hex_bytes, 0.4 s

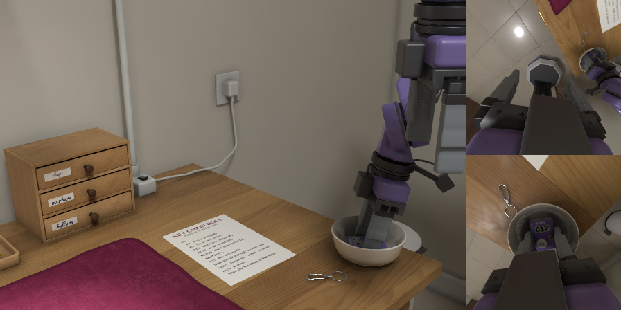R 225 442 786, -21 98 0, 1 0 100, 43. L 220 190 547, 0 100 0, 4 0 100, 94. Camera 478, -1 34 94, 100 1 0

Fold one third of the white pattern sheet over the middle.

8008008008008008006D1800800800800800800000
